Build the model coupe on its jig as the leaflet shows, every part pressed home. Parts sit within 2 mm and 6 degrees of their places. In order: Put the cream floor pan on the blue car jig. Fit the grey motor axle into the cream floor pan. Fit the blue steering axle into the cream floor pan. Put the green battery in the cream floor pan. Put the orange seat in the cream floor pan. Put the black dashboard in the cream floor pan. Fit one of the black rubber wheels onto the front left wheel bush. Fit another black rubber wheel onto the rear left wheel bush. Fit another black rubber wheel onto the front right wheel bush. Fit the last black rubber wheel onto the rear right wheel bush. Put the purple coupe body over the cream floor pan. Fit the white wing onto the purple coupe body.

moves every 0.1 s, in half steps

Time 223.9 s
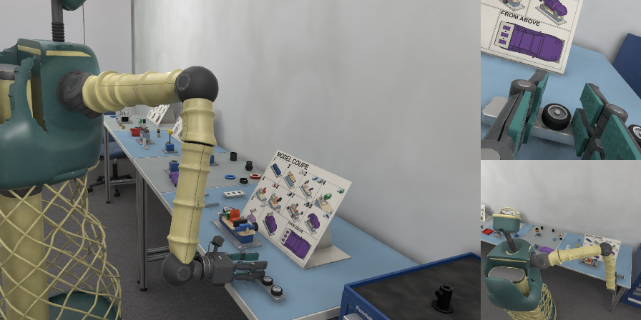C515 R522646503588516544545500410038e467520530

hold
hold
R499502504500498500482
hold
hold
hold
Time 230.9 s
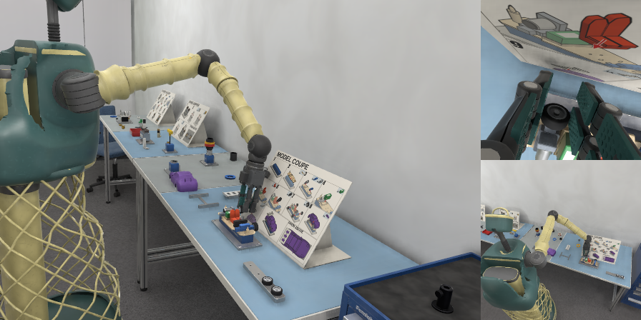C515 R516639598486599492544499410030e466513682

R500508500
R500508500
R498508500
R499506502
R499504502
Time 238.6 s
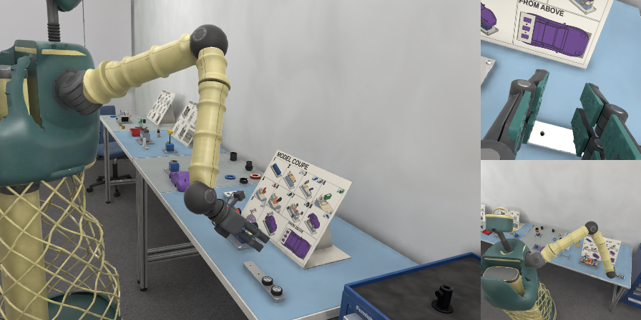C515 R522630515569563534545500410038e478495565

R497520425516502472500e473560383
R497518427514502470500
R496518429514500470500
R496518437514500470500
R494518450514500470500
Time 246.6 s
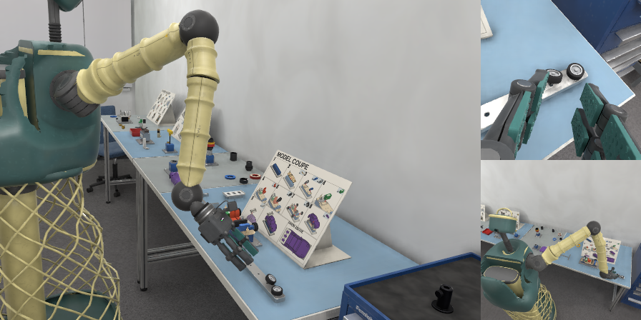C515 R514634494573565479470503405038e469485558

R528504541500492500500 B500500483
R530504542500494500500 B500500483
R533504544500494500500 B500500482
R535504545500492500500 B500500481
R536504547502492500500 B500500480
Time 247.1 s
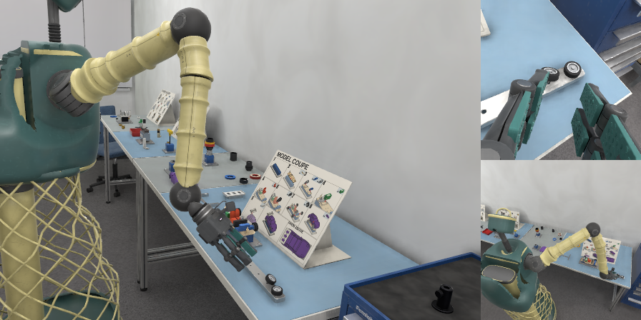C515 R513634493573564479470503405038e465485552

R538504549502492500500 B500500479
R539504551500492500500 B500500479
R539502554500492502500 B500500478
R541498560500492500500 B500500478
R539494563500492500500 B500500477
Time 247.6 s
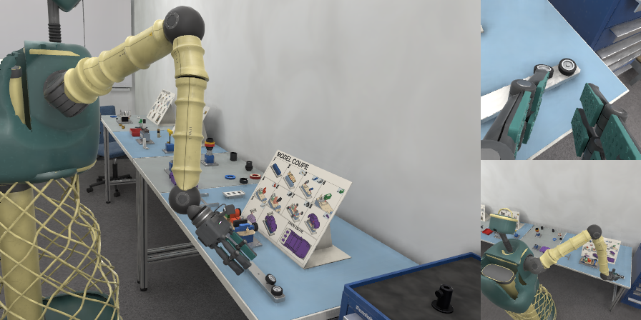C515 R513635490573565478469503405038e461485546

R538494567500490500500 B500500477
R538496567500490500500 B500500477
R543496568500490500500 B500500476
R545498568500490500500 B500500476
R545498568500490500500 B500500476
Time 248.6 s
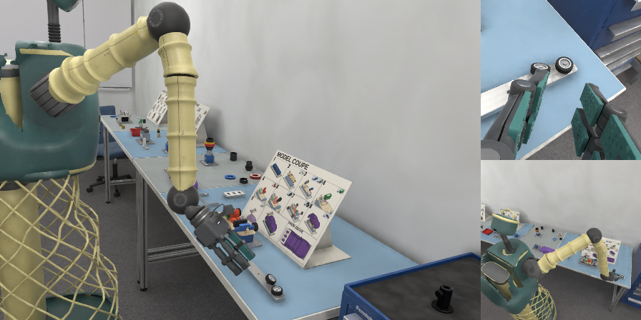C515 R512635489573565478469504405038e452484539

R544496572500490500500 B500500476
R545496570500490500500 B500500476
R546498565500490500500 B500500476
R546500565500490500500 B500500476
R544500566500490500500 B500500477
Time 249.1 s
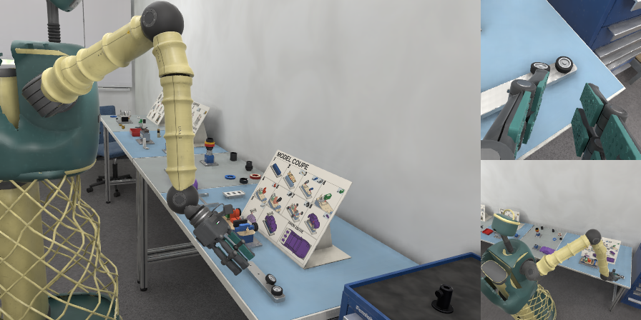C515 R511635489573565478469503405038e448484537

R545498568500490500500 B500500478
R545498568500492500500 B500500478
R544498564500492500500 B500500478
R541498560500490500500 B500500479
R541498560500490498500 B500500480
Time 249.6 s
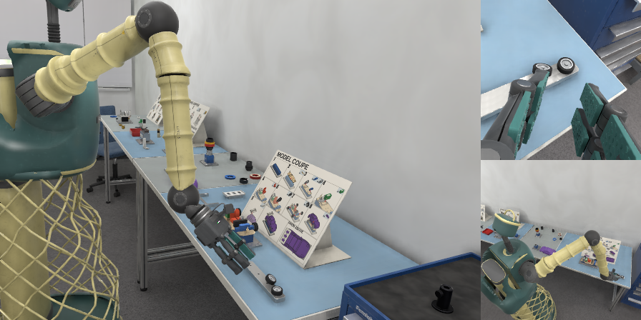C515 R512635490573565478469503405038e445484537

R540498558500492500500 B500500480
R538498559500492500500 B500500481
R536498555500492500500 B500500482
R538498555500492500500 B500500483
R535498551500492500500 B500500484
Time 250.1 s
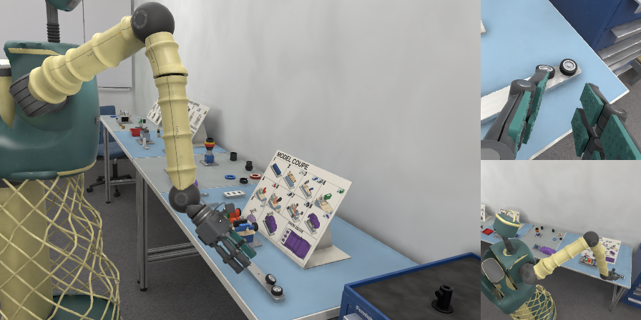C515 R513634491573565478469503405038e442485537

R532500548500492500500 B500500485
R531500546500494500500 B500500485
R528498543500494500500 B500500486
R526498541500494500500 B500500488
R526498541500494500500 B500500489
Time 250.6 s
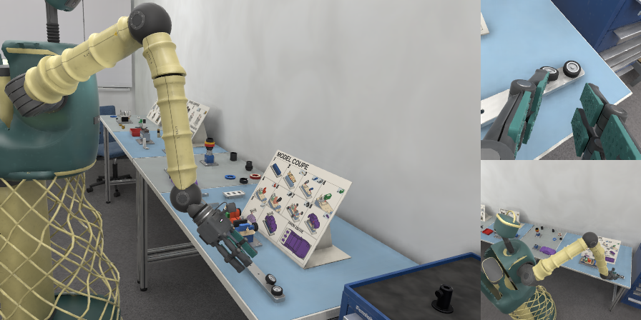C515 R513635493573565479470503405038e440485537

R525500537 B500500489
R522498532500496500500 B500500490
R519498530502494500500 B499500492
R519498528 B500500493
R516498523500498498500 B500500494
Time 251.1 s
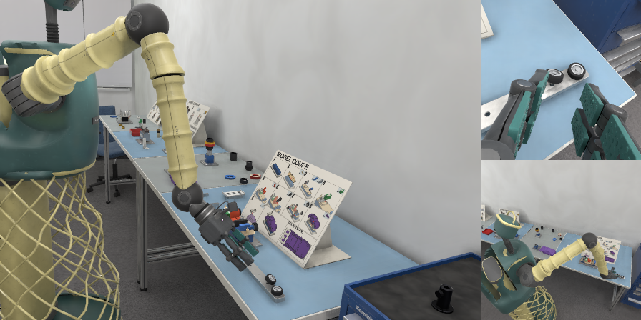C515 R515634494573565480470504405038e438486537

R515500521498496500500 B500500495
R511500520 B500500497
R508498515500498500500 B500500498
R507498511
R506500509
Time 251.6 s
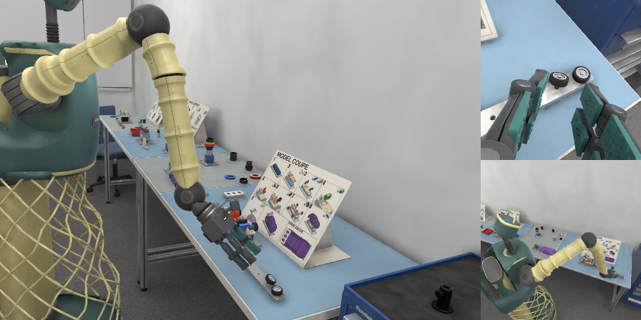C515 R516634496573565480471503404038e438486538

R505500511500498500500
hold
hold
hold
hold
R508502498500500500503
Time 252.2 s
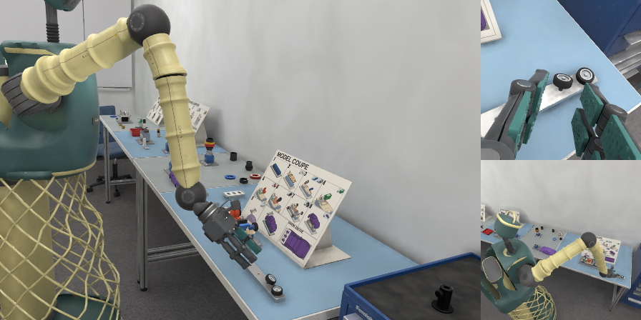C515 R517634497574565481472503404038e438486539

R516504496
R521508493498498500500
R526510490
R529512491498498499500
R529510491498496499500
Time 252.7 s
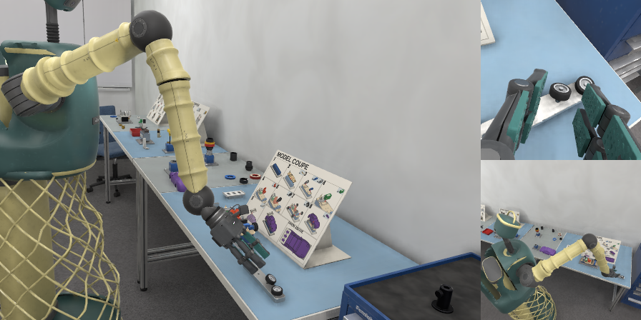C515 R523637495574565481474502404041e440491538

R527512492
R527510492498498500500
R521506495
R514504499498498500500
R506502499
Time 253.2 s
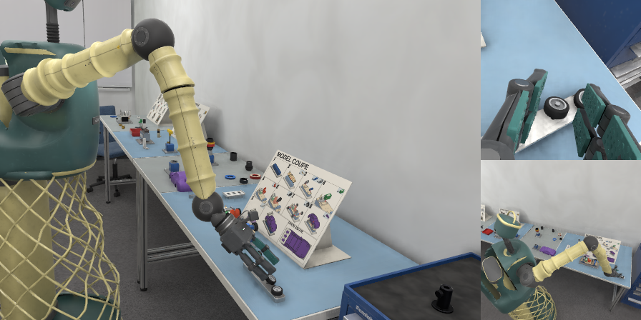C515 R529640493574565482476500403041e442496536

hold
hold
R500498502
hold
hold
hold
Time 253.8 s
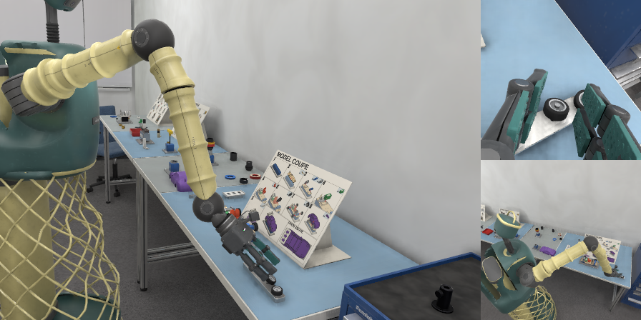C515 R530640493574564482476500403041e442496536

R500500500
R504504499500500498500
R506508501
R508508500
R508506498
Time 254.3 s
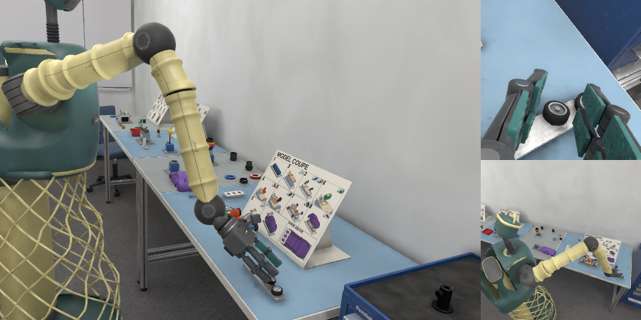C515 R531642493575564482476500403041e443498536

R506506499
R504506499
R504504499
R504502499
hold
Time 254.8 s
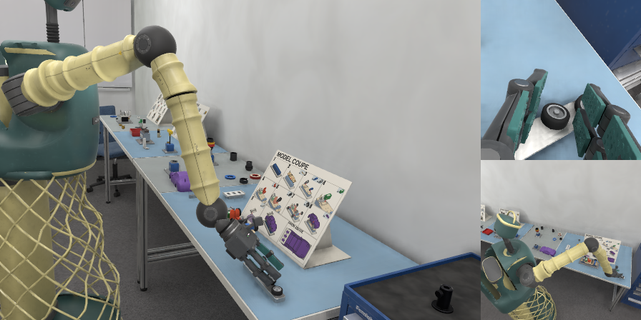C515 R533643492575564482476500403041e443500535

hold
hold
hold
R500498502500502500479
hold
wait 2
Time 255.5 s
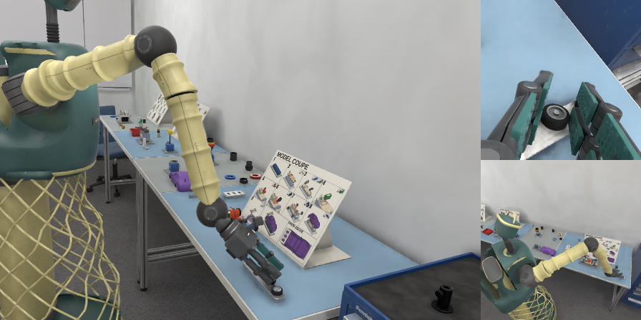C515 R533643492575564481475500403030e444500536

R500500500
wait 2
R500496500
R500490500
R500480502
R499474502
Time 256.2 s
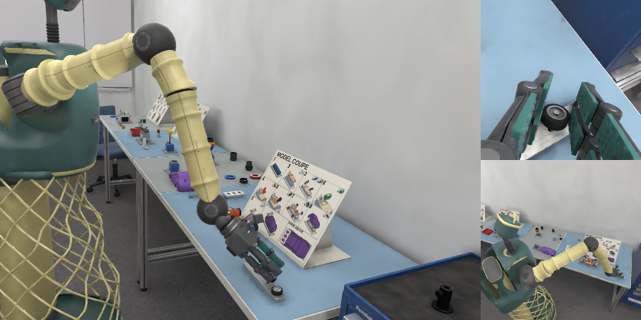C515 R533640492575564481475500403029e443498536

R499466502
R499460502498498500500
R496464507495488503500
R491474514491478504500
R490482519487472505500
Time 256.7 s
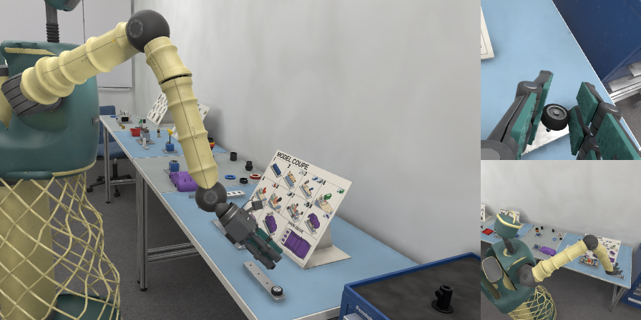C515 R532632494575564485484495401029e439490535

R487490522485470508500
R489492521485468508500
R489494521485468508500e489488486
R486494520485468508500
R488492519485468508500
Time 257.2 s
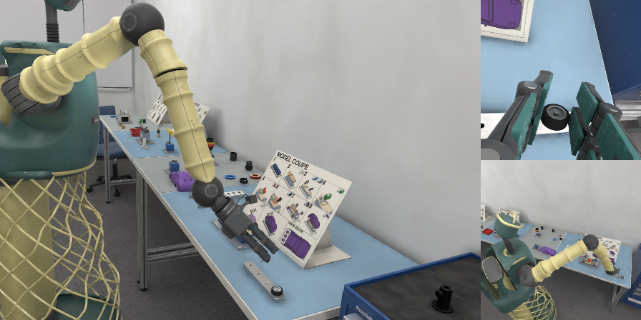C515 R528630500572569499518480404029e436486532

R486490520485468508500
R484492518485468508500
R484494520485468508500
R486494520485468508500
R486494520485468508500
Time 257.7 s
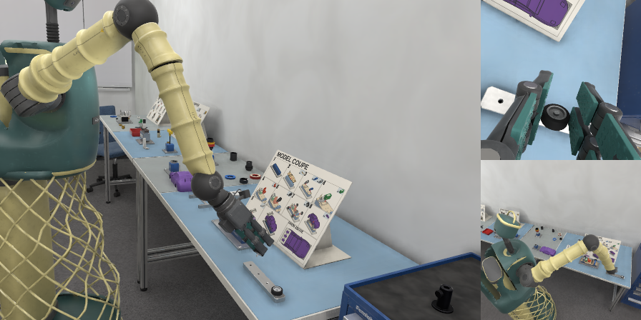C515 R524628505566574510547468418029e432482529

R486494520486468509500
R487494522484468510500
R487492522483468508500
R487492522485470508500
R487492522485470508500
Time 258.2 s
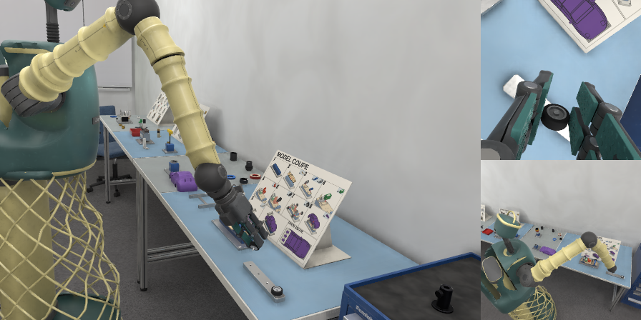C515 R520627511556581517572463441029e432479534

R487494522485468508500
R486494520485468508500
R488494519485468508500
R489494521483468508500
R487496522483468508500
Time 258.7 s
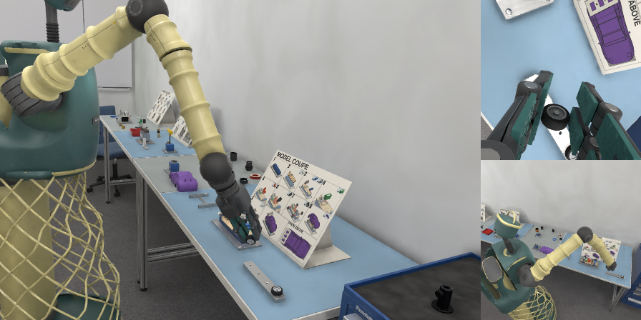C515 R517625515545587520587462469029e436477546

R487496522485470508500
R487496522486468503500
R489498521488466501500
R488500519490466500500
R488502517489466498500e495496497
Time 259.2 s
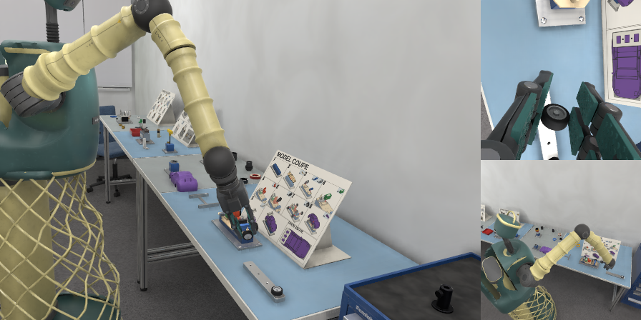C515 R513625521536591521592462506029e437476554

R490502519489466498500
R490500519489466498500
R488500519489466498500
R489502521489466498500
R489502521489466498500
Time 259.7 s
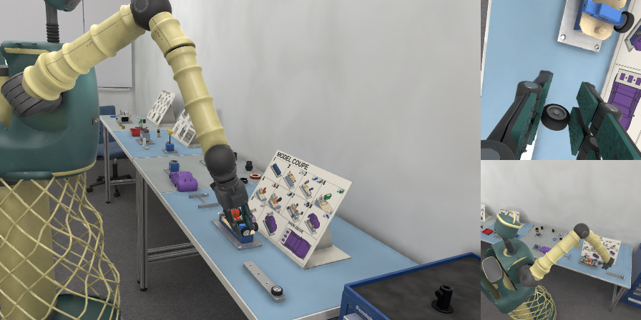C515 R510625526531592522585463537029e436474555

R488502519489466498500e496494501
R489502521489466498500
R489502521491466498500
R489500521489466498500
R489500521489466498500
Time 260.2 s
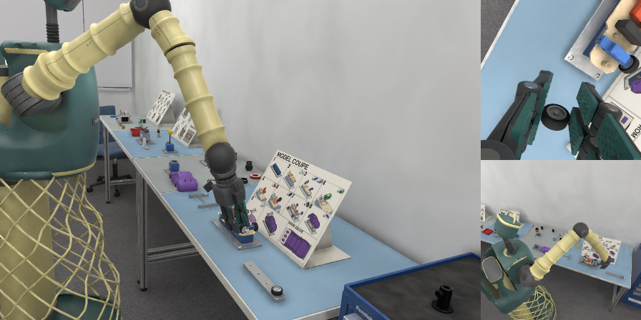C515 R507626532525594522567466566029e436473557

R489500521489466498500
R488500519489466498500
R488500517489466498500
R490502517491468498500
R492500510494480499500e498496500
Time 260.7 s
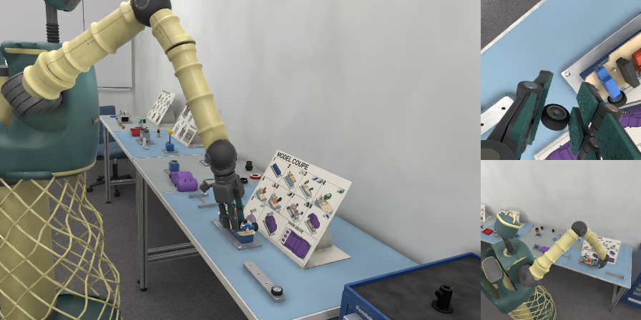C515 R504627537520596520540473588029e435471560

hold
R500500502
hold
hold
hold
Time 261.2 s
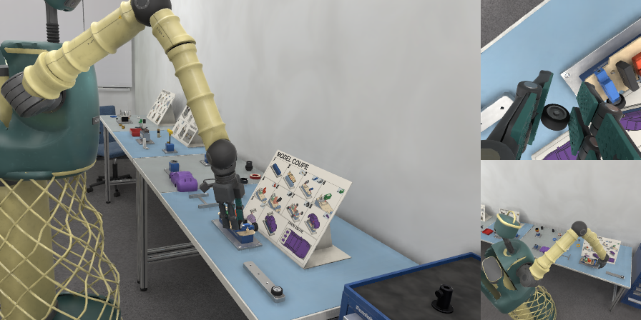C515 R504627537519596520539474588029e435471560

R494500510496486499500
R490502517491470498500
R489502521489466498500
R489500521489466498500
R488500519489466498500
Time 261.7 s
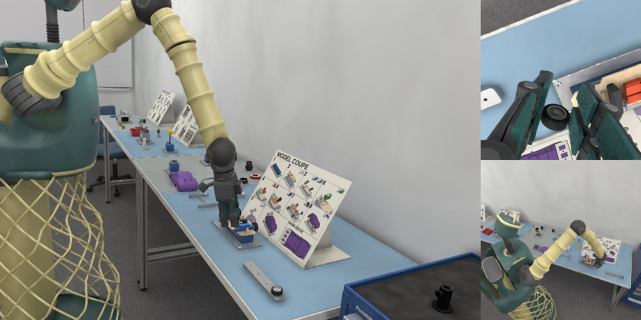C515 R501627542516597516513482597029e435470562

R490500519489466498500
R490500519489466498500
R490502521489466498500
R489500521489466498500
R489500521489466498500e500494533
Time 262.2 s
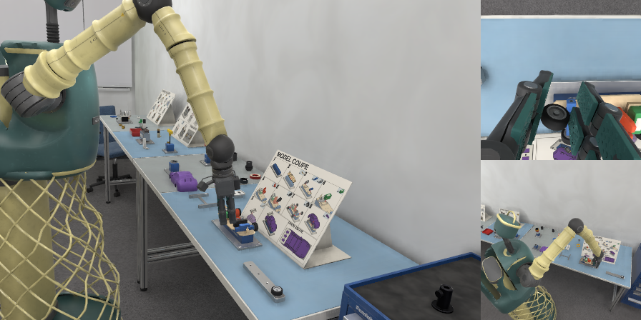C515 R498628547513599511480492598029e434468567

R490502519489466498500
R492504518489468498500e503500532
R493514514491474498500e507506531
R494524512494482499500
R499530506498490499500
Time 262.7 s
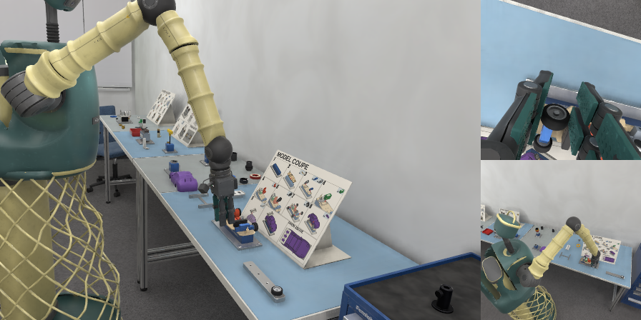C515 R497631551512599506456500590029e436470575

R502530501
R500520500500500500500
hold
hold
hold
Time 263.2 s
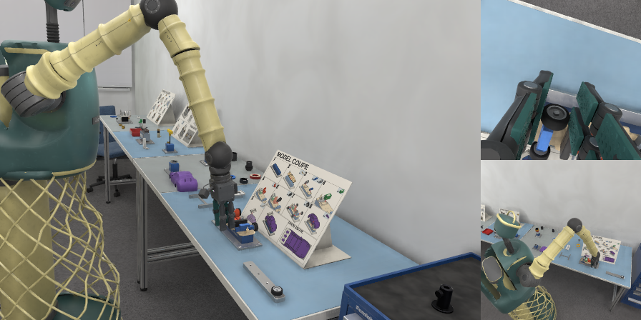C515 R497635551512599506456500590029e438472573

R500500500
hold
hold
hold
R498502500
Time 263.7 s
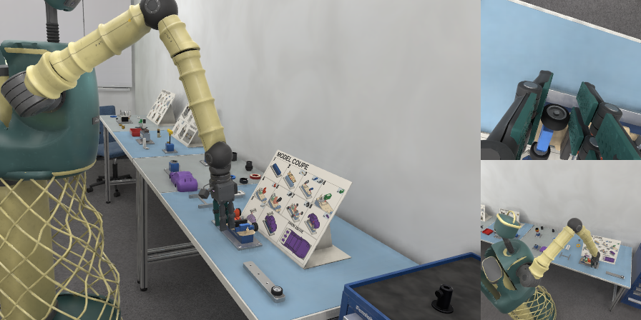C515 R497635551512599506456500590029e438472573

R500506500
R500510498
R498510499500502500500
R498510500
R500510500
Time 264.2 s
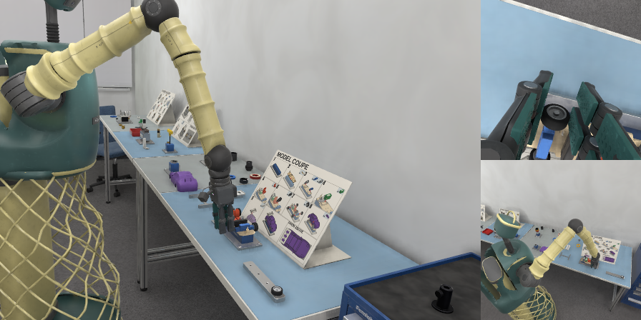C515 R497638551512599506457500590029e439474572

R500512500
R500512500
R500508500
R500506500
R498504500
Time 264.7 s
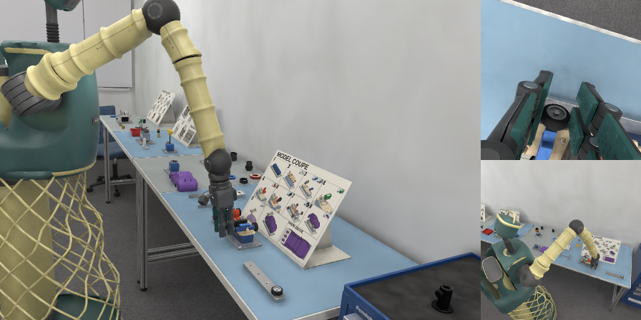C515 R497641551512599506457500590029e440476571

hold
hold
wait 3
R500500502
R502502501
R503500503
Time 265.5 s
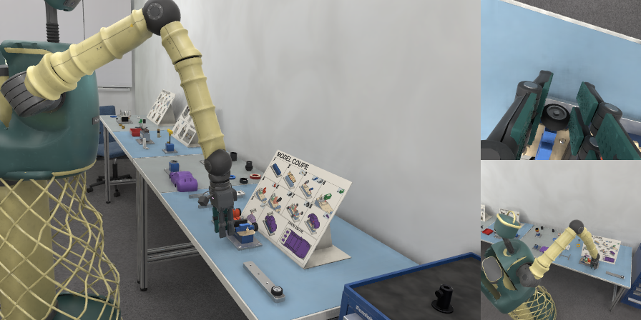C515 R497641551512599506457500590029e440477571

R503500503
hold
R502500501
hold
R502500501
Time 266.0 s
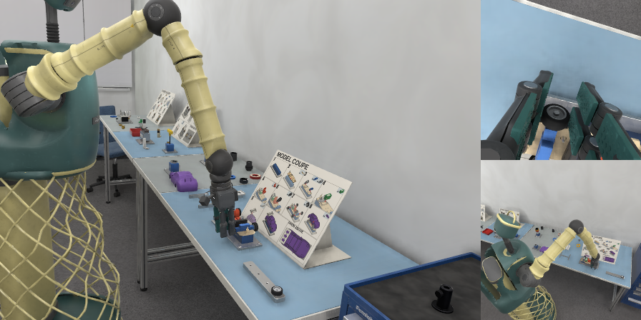C515 R498641551512599506457500590029e441477572

R503498503
R505498503
R505500503
R505502503
R505500503
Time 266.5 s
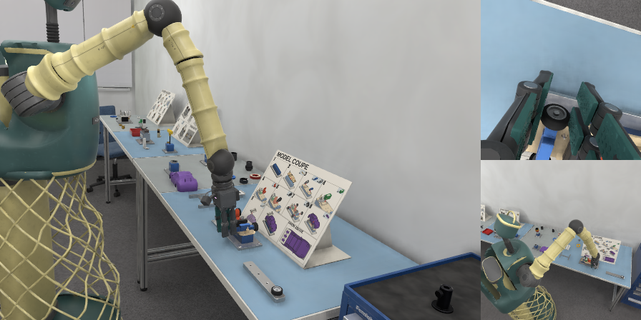C515 R499641552513599506457500590029e441477573

R505500505
R505500505
R505500503
R507502503
R507502503
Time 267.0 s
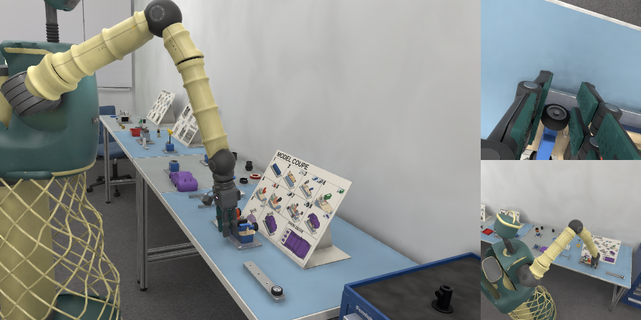C515 R500641552512599506457500590029e441478574

R507502504
R509502504
R500500502500500500500
hold
hold
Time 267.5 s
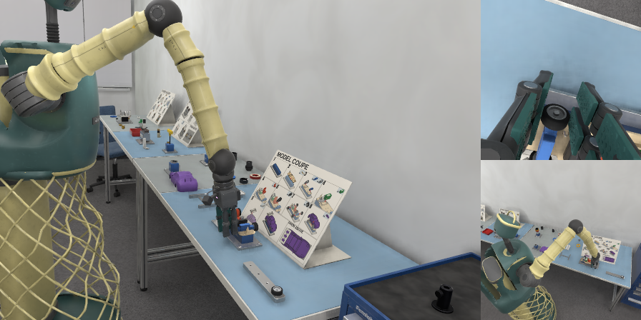C515 R500641552512599506456500590029e441478574

R502500501
hold
hold
R500500502
R500502500
R498500500
